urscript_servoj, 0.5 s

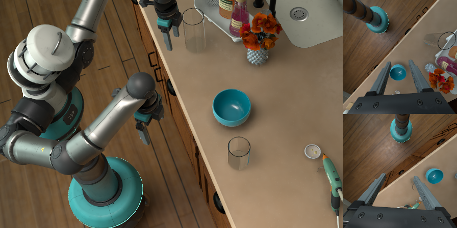R joints 119 8 -78 65 -69 115 -116, 401 12 1313, 0 0 -100, 0 100 0, 80. L joints 7 115 16 108 121 -100 27, 289 357 1246, 4 -1 -100, -6 100 -1, 50. Torso joints 330. Camera 824 -472 2525, -29 39 -87, 90 43 -10
servoj([2.0705, 0.1374, -1.3628, 1.1269, -1.2057, 2.0098, -2.0167]) # right
rq_move(0) # right
servoj([0.1196, 2.0039, 0.2727, 1.8875, 2.1057, -1.7420, 0.4652]) # left
rq_move(97) # left
set_torso([0.330])

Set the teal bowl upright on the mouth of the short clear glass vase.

servoj([-0.0922, 1.9364, 0.2174, 1.8891, 1.8930, -1.3841, 0.6477]) # left
rq_move(128) # left
